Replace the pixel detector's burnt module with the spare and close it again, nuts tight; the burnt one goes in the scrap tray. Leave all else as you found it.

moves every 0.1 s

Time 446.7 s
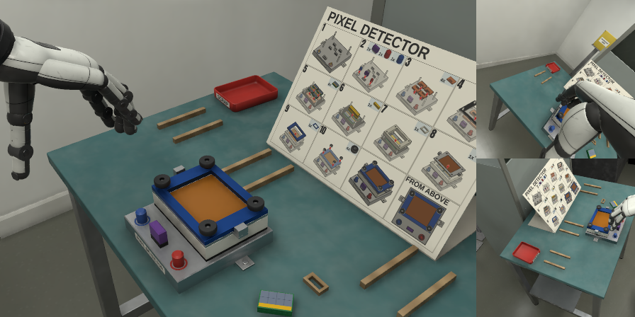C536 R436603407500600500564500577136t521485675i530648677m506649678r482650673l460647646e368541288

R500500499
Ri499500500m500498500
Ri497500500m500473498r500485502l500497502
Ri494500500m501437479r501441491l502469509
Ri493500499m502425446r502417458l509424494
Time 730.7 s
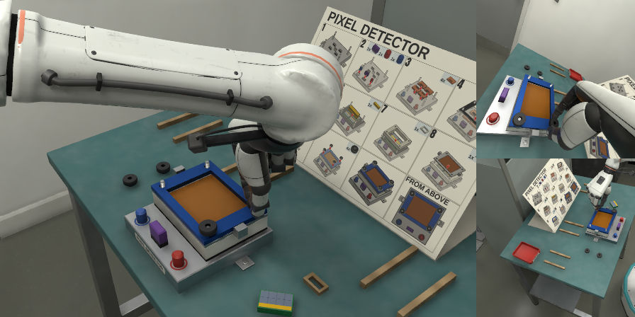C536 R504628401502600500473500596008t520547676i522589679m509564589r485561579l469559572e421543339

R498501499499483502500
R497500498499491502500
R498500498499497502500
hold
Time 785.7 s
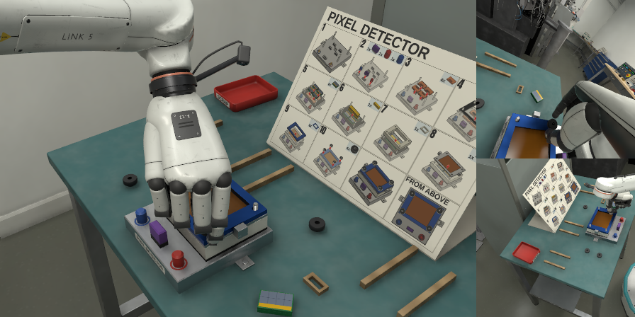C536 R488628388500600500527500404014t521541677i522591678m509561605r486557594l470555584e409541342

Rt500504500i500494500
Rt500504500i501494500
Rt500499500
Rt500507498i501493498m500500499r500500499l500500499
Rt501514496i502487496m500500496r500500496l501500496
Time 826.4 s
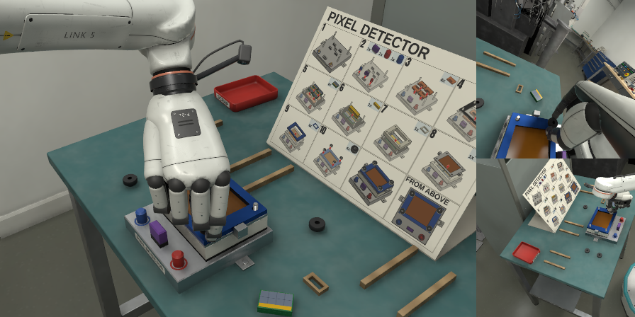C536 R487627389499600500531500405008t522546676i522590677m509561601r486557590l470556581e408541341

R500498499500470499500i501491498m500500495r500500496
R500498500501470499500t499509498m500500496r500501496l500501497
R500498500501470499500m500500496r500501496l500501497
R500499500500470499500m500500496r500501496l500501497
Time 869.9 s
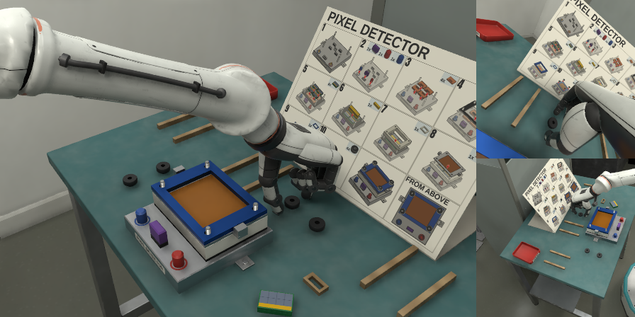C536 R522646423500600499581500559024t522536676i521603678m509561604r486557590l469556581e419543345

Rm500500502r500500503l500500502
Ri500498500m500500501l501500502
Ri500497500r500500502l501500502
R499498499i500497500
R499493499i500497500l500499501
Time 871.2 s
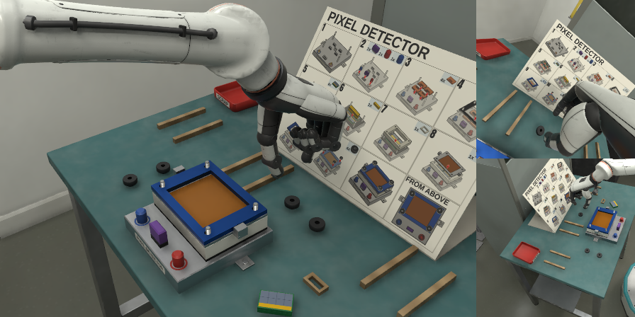C536 R521625424500600500581500559026t521533676i522599678m509562605r486557594l469555584e413541341

R474481492t500497500i500503500
R466490490t500493500i499507500
R462496489t500497500i499503500
R463499489t500493500i500507500
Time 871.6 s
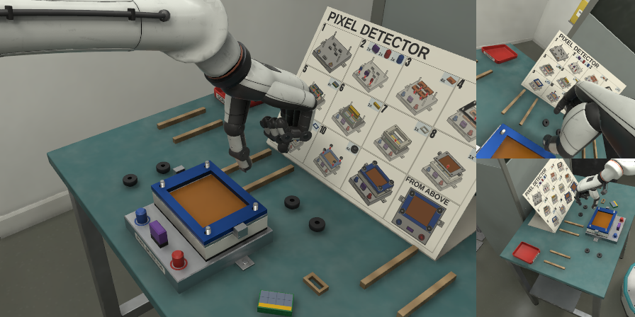C536 R507618420501600500581499559036t521526676i521607678m509562605r486557594l469555584e402540333

R465500489t500498500i500502500
R467501490t500493500i500506500
R469501490t500498500i500502500
R472501492t500493500i500507500
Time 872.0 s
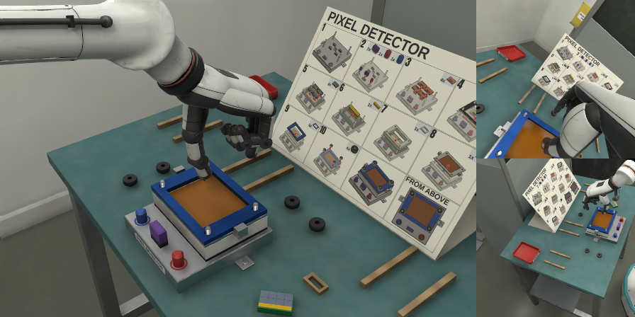C536 R493618415501600500581499559045t521521676i521612678m509562605r486557594l469555584e391541324

R475500493t500498500i500502500
R480500495t500494500i500506500
R485501496t500490500i500510500
R492501497t500488500i500512500
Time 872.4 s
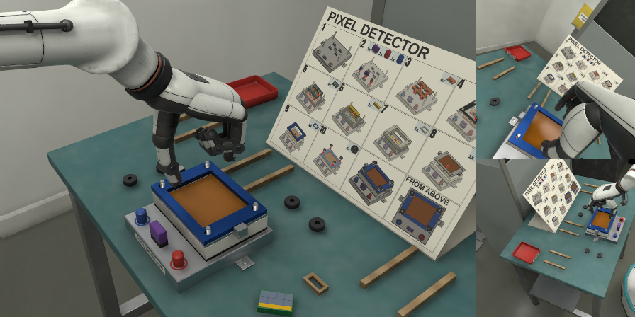C536 R484618413501600500581500559056t521513676i521620678m509562605r486557594l469555584e385542318

R498500499
hold
hold
hold
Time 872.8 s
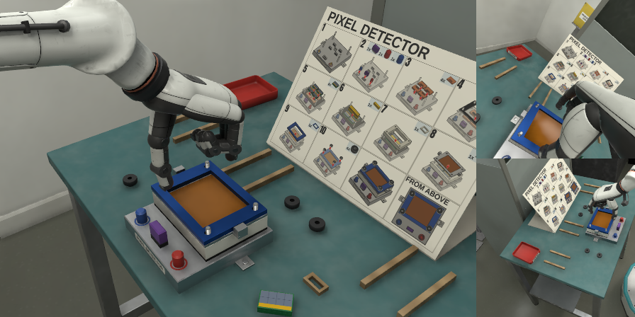C536 R483618413500600500581500559068t521505676i521628678m509562605r486557594l469555584e385542318

hold
Rt500499500i501501500m500500502
Rt500494501i502507501m499502519r499500505l501499502
Rt500487501i505511501m497520549r499501536l503494520
Rt500483499i507512500m497562564r494544573l498517557
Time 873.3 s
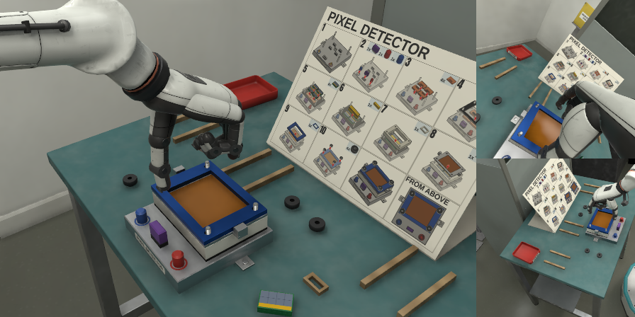C536 R483618413500600499581500559081t521498678i524636679m508565632r486554607l471552592e385542318

Rt500487498i506513498m498573546r493577568l491564564
Rm500558518r498586532l488593533
Rm500529502r502542504l490569500
Rm500513499r502520497l499527492
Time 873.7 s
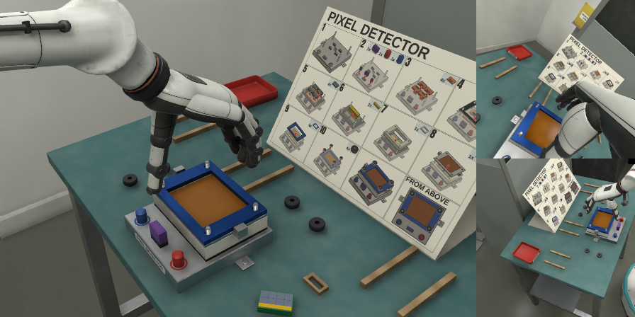C536 R483618413500600500581500559136t521485675i530646678m506644678r482643674l459640650e385542318

Rl501506497
Rm500502500l502503498
hold
hold
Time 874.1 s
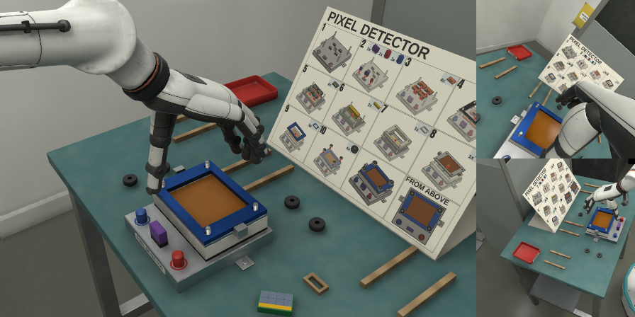C536 R483618413500600500581500559136t521485675i530647678m505649678r482650672l460647646e385542318

hold
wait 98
R501502500t500503501i500499500m500496500r500497500l500497502
R501505500t500506501i500498500m500497500l500498501
R502507500i500497500m500495500r500495500l500497502
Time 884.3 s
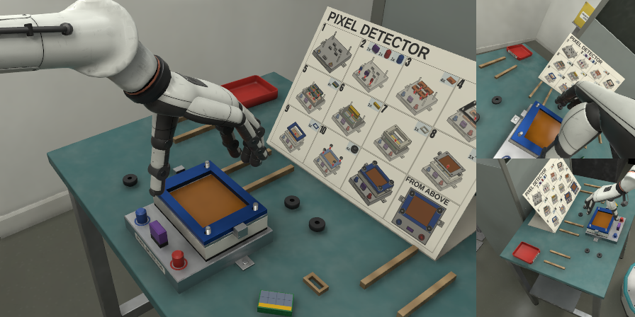C536 R483619413500600499581500559134t521488676i529641679m506647678r482647673l460645647e385542318

R502509499t500504501i500504499m500499500r500496500l500498501
R502510499t500506501i500503499m500498500
R501510500t501500500i500504498m500498500
R501510500t500501500i500503499m500499500
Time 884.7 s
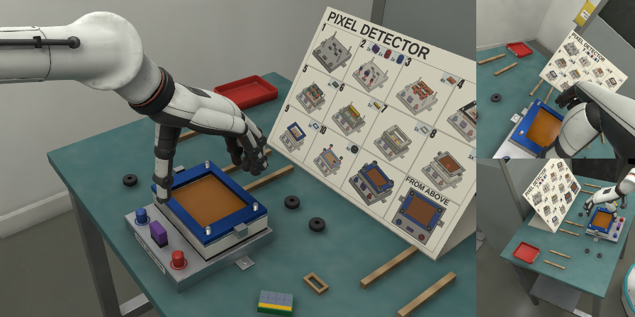C536 R484624413500600499581501559127t521494677i529641679m506644678r482644672l461640649e386542319

R501510500t500496499i500501499m500499500
R501508499m500499500
R501506499
R501503500
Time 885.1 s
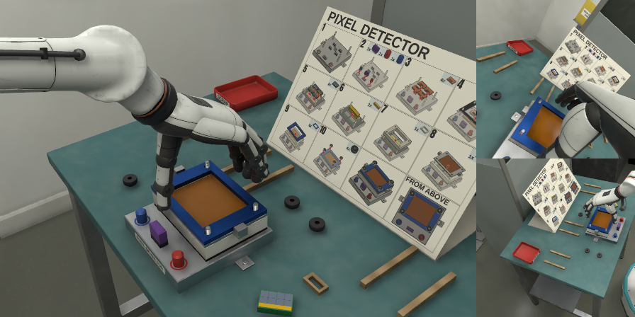C536 R485627413500600499581501559130t521491676i529642678m506643678r482644672l461640649e387542320

hold
hold
R500500499
R500502499
R500503499
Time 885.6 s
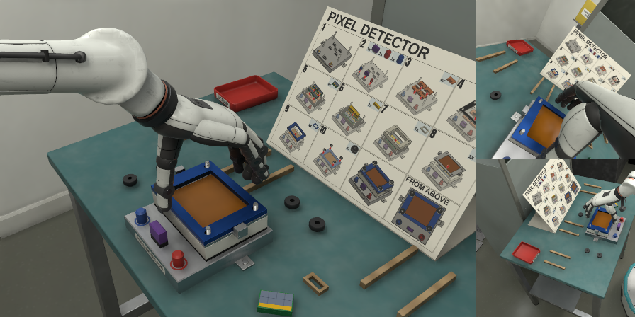C536 R485628413500600500581500559130t521491676i529642678m506643678r482644672l461640649e387541320

R500504499
R500504500
R500504500
R499504499
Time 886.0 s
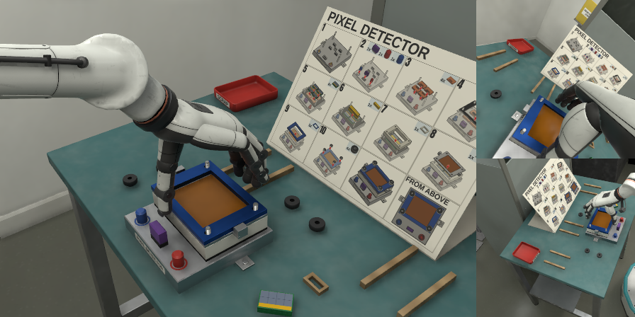C536 R485630413500600499581500559130t521491676i529642678m506643678r482644672l461640649e388541320

R499505499
R500504500
R500504500
R500504500
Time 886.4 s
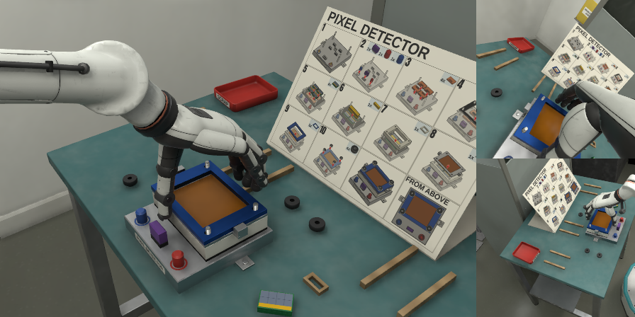C536 R485632413500600499581500559130t521490676i529642678m506643678r482644672l461640649e388541321

R500504500
R500504500
R500505499
R500505499
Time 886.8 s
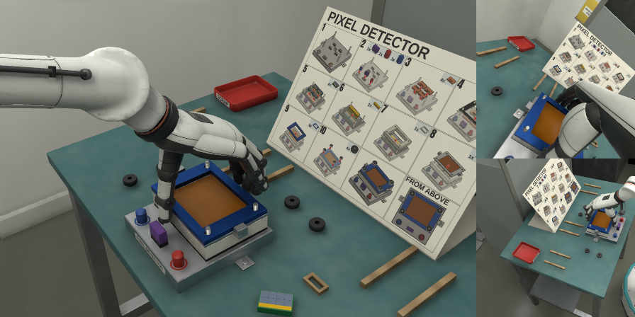C536 R485634413500600499581501559131t521490676i529642678m506643678r482644672l461640649e388541321

R500504499
R500502499
R500501499
hold
hold
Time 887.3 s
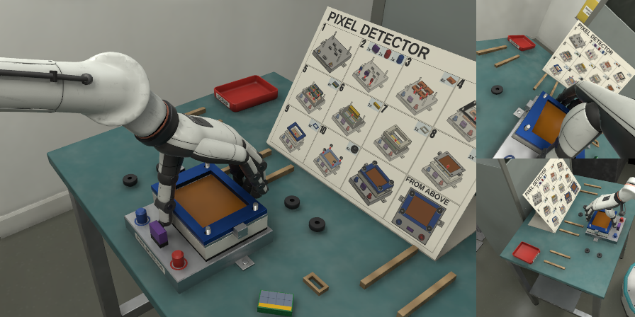C536 R485636412500600499581500559131t521490676i529642678m506643678r482644672l461640649e389541321

R500500499
Rt500504500i500497500m500497500r500497500l500497502
Rt500506500i500494500m500495500r500495500l500495502
Rt500506500m500495500r500494500l500496502
Rt500499500i500495500m500495500r500494500l499501500
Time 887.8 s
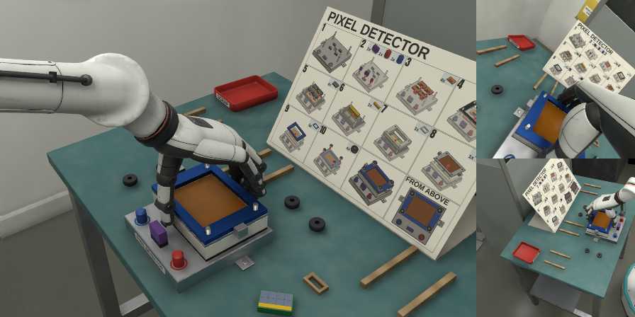C536 R484636412500600500581500559121t521495676i529636678m506637678r482637672l461636651e388541321

Ri500495500m500495500r500494500l499500500
Ri500495500m500495500r500494500l500496502
Ri501499500m500495500r500494500l500495502
Rm500495500r500499500l500495502
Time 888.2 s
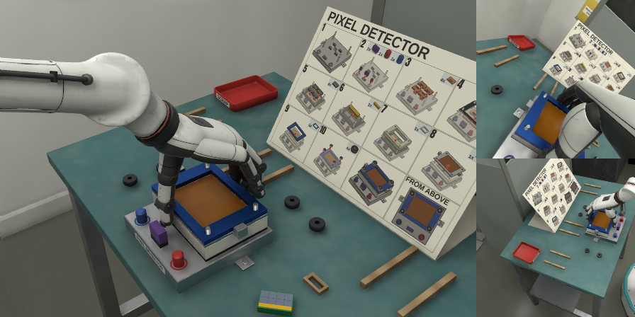C536 R485636412500600499581500559119t521492676i530632678m506632678r482632672l461632653e389541321

R499500499t500510502i500495501m500499501r500499500l500497501
Rt500518502i499491501m500497500r500498500
Rt501524503i499488501m500495500r500496501
Rm500494500
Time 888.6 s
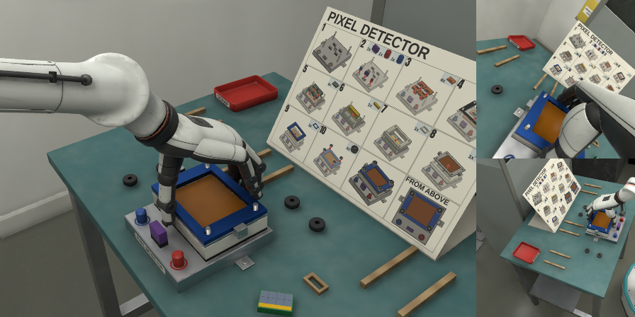C536 R485636412500600500580500559115t521496677i530632678m506632678r482632672l461628655e388541321

Rt500521502i500487501m500493500
Rl500501500
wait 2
Rt500510501i500494500m500497500r500498500
Rt501500500i500499500m500499500r500499500l500499500
Rt500499500i500501500m500501500r500501500l501500500
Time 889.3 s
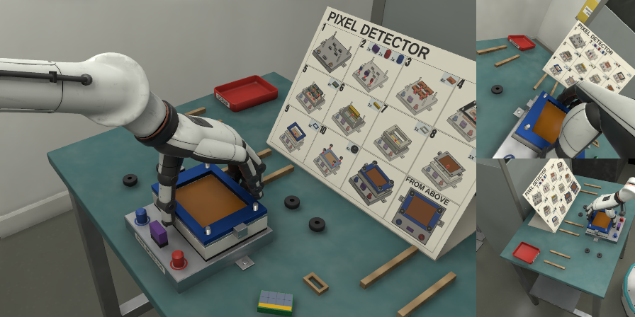C536 R485636412500600499580500559115t521496677i530632678m506632678r482632673l461629654e388541321

Rt500499500i500502500m500502500r500502500l500501500
Rt500499500i500502500m500502500r500503500l500502499
Rt500498500i500502500m500503500r500503500l500502499
Rt500495500i500507500m500508500r500508500l500505498
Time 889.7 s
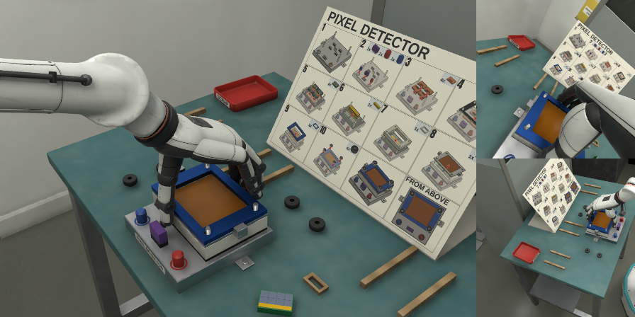C536 R484636412500600499581500559121t521493677i530635678m505635678r482635673l462629654e388541321

Rt500496500i500507500m500507500r500508500l499514494
Rt500499500l499514494
Rt500502500
Rt500503500l500502499
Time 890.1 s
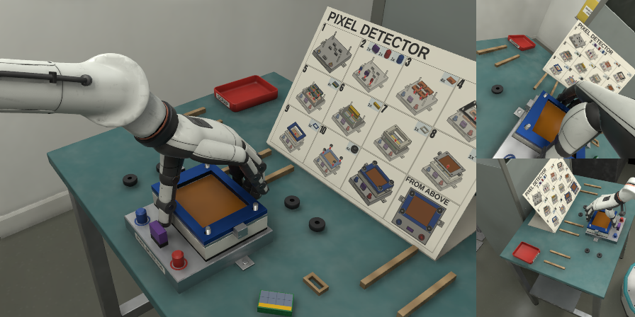C536 R484636412500600499581500559131t521490677i530642678m505642678r482643673l461642648e388541321

Rt500501500
hold
hold
R500495500
R500490500
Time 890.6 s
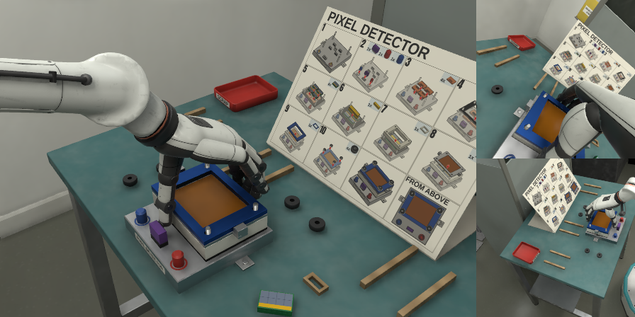C536 R484635412500600500581500559130t521491677i530642678m505642678r482643673l461643648e388541321

R500486501
R500484501
R501483499
R503483497
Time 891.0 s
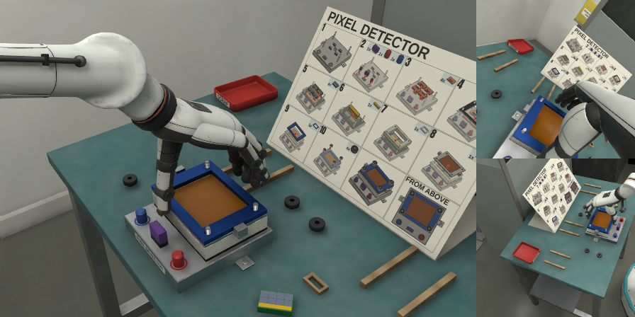C536 R485629412500600500581500559130t521491677i530642678m505642678r482643673l461643648e387542320

R504486496
R503490496
R502494497
hold
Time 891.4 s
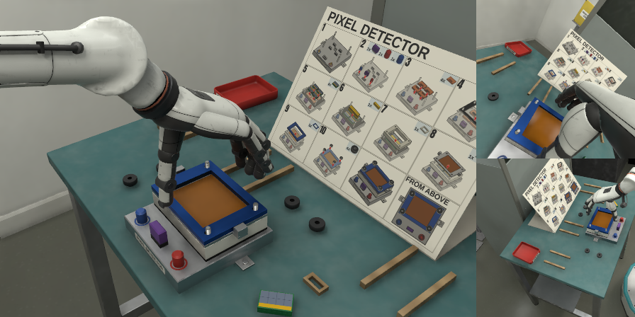C536 R486624411500600500581500559130t521491677i530642678m505642678r482643673l461643648e386542320

hold
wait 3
R500501500
hold
hold
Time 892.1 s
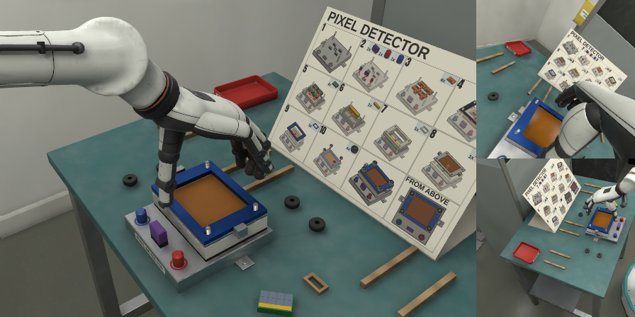C536 R486624411500600499581500559130t521491677i530642678m505642678r482643673l461643648e386542320

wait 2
Rt500498500i501502500m501501500r500489500l500497501
Rt500496499i502505500m502504500r501450490l502471508
Rt500495499i503505499m503506500r503422459l507430494
Rt500496499i503504500m502506500r503438432l510420455
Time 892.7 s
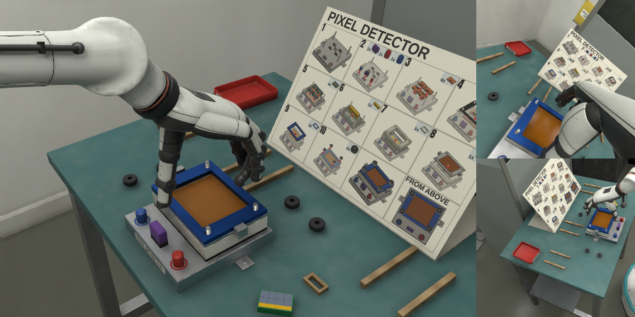C536 R486624411500600499581500559136t521487676i532647677m508646678r483585657l464603655e386542320

Rr503472438l506452432
Rl502489449
Rl499503480
Rr500500497l500501496
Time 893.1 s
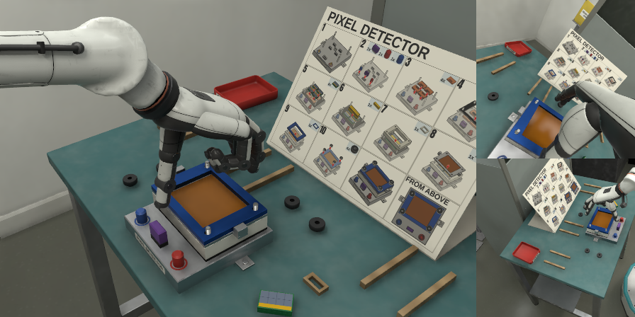C536 R486624411500600499581500559136t521485675i534648677m508649678r486557596l470555587e386542320

Rt500504501i500495501m501495500l501500498
R500502499
R500504498t500504501i500497500m500496500
R501505497t500504501i500506498m499500500
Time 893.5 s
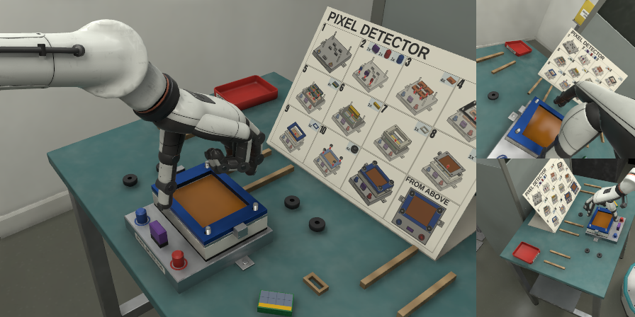C536 R486625411500600499581500559131t521489676i533638680m509644678r486557594l470555585e386542320

R500505498t500510502i500504499m500497500r500500497l500501498
R499505499t500501500i501505498m500498500r501500500l500501500
R499503499t500504501i500504499m500497500r500500499l500500499
R500501499t500495499i500506498m500500499r500500501l500499501
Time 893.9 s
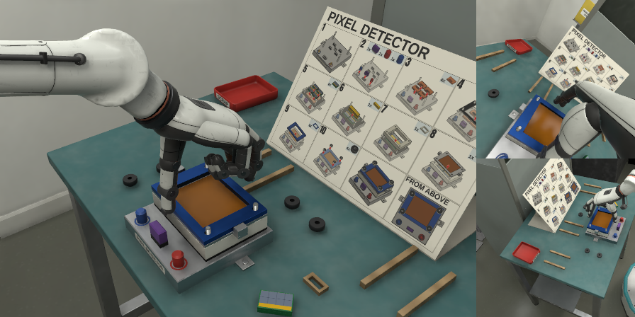C536 R486627410500600499581500559125t521494678i533639680m509642678r486557593l470556584e386542320

Rt501500500i500507498m500499500
Rt500508501i500501500m500496500r500500498l501500498
Rt500517503i500496501m500491501r500500496l501501496
Rt500495499i500499499m500502500r500500501l501500501
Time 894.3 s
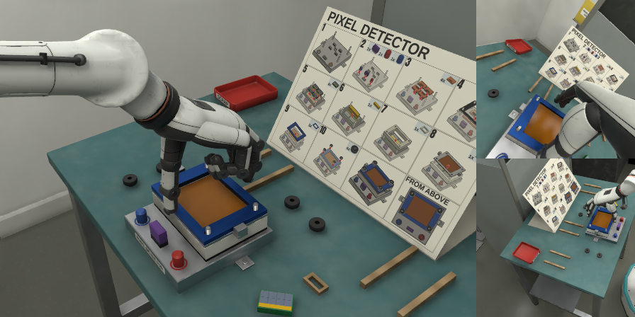C536 R486628410500600500581500559115t521502679i533641679m509637678r486557591l470556582e386542320

hold
hold
hold
hold
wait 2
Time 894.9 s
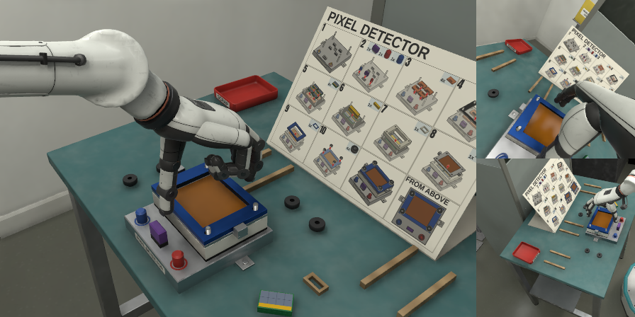C536 R486628410500600499581500559130t521491677i533642678m509642678r486557594l470555585e386542320

R500500500
R500502500
R500504500
R500505499
R501505499
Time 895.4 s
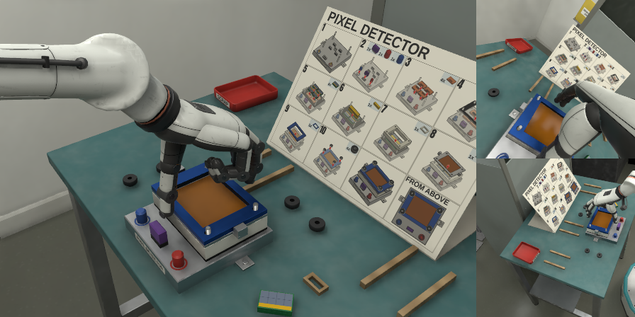C536 R486629410500600499581501559130t521491677i533642678m509642678r486557594l470555585e386542320

R501505500
R501504500
R501504499
R501505499
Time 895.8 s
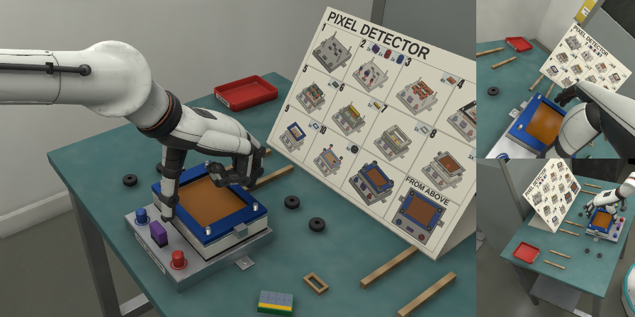C536 R486631410500600499581500559130t521491677i533642678m509642678r486557594l470555585e387541321

R501505499
R501504499
R500504499
R500505499
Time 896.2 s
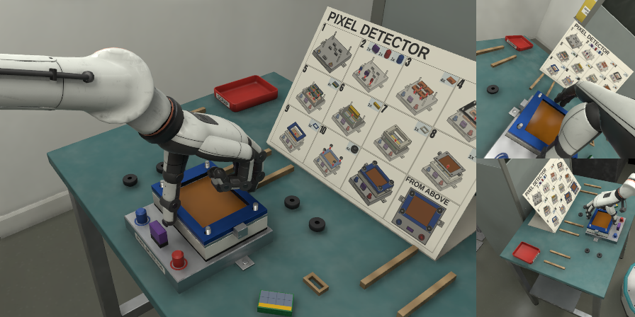C536 R486633410500600499581501559130t521491677i533642678m509642678r486557594l470555585e388541321

R501505499
R501504499
R501504499
R500504499
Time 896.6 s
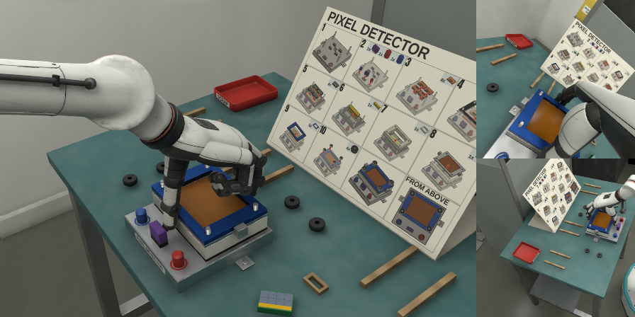C536 R487635410500600499581501559131t521490677i533642678m509642678r486557594l470555585e388541322

hold
R500500500
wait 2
Ri500494500m500495500
Rt499500500
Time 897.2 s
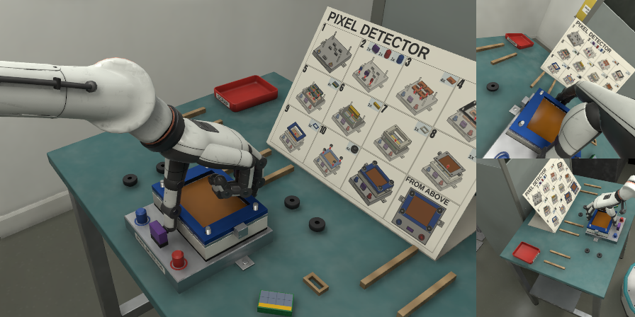C536 R487636410500600499581500559129t521490677i533640678m509641678r486557594l470555585e388541322

Rt500499500i500495500m500495500
Rt500501500i501495500m500495500
Rt500501500i501495500m500495500
Rt501500500i500495500m500495500
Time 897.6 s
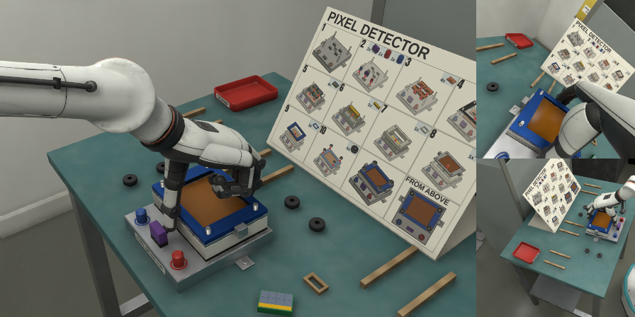C536 R487636410500600499581500559122t521490677i534632678m509634678r486557594l470555585e388541322

Rt500499500i500499500m500495500
Rm500495500
Rt500505501i500498500m500499500
Rt500512503i499494501m500497500r500500497l500501497
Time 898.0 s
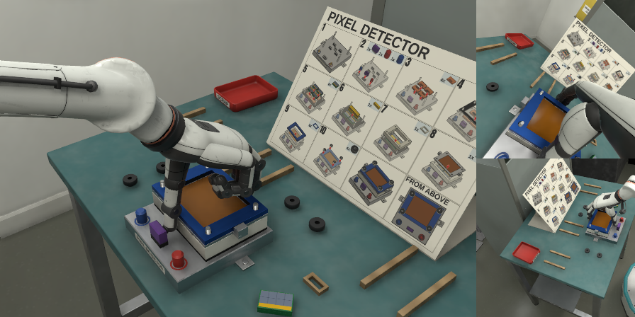C536 R487636410500600499581500559121t521489677i534631678m509631678r486557594l470555585e388541322

Rt500520504i499490501m500492500r500500496l501500496
Rt501524504i499487501m500488500r500500496l501501496
Rt501523503m500488499r500500496l501501496
Ri499487500r500500496l500501496
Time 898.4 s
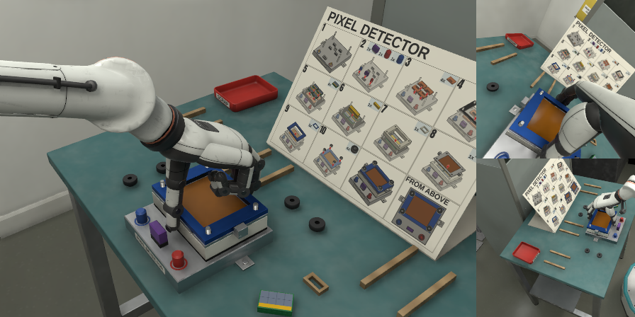C536 R487636410500600499581500559114t521495678i534630678m509630678r486557588l471557579e388541322

Rr500501496
Rr500501496l500501497
Rr500501496l500501497
hold
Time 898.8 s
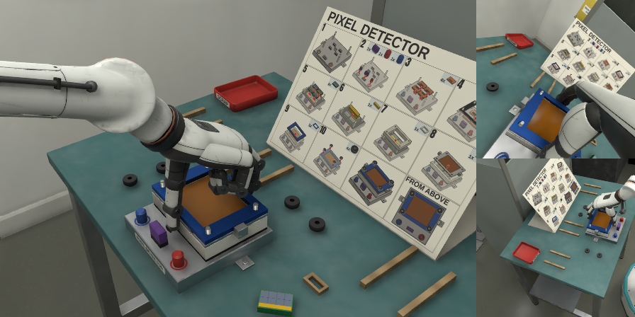C536 R487636410500600500581500559113t521495678i534629678m509630678r486558583l470558575e388541322

Rr499501497l500501498
R500500499
Rr499502498l500501498
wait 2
Rt500511502i500493501m500494500
Rt500501500i500499500m500499500r500499500l500500501
Rt500499500i500501500m500501500
Rt500499500i500501500m500501500
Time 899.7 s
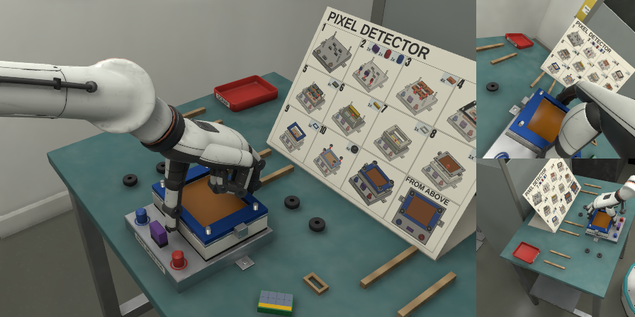C536 R487636410500600500581500559118t522492677i534632678m509632678r485559580l469559573e388541322

Rt500499500i500502500m500502500
Rt500498500i500502500m500502500
Rt500498500i500503500m500503500
Rm500502500
Ri500501500
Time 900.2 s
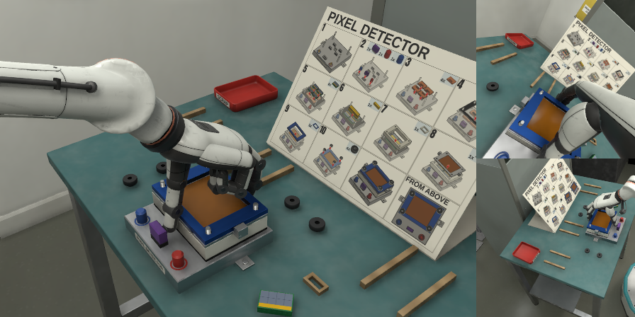C536 R487636410500600499581500559124t521489677i534634678m509634678r485559580l469559573e388541322

hold
Ri500501500m500501500r500500501l501499501
R500499500t500499500i500506500m500506500r500499506l501498505
R499498500r500499505
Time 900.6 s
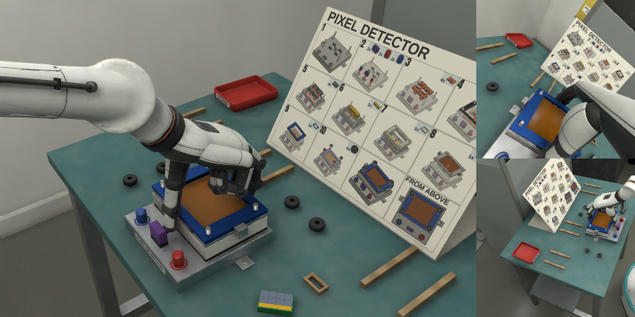C536 R487636410500600499581500559126t521489677i534637678m509637678r486559583l469558575e388541322

R499497500t500501500r500499509l500499503
R500497499r500499506l500499502
R500498499t500501500r500499504l500500502
Rt500502500r500500503l500500502
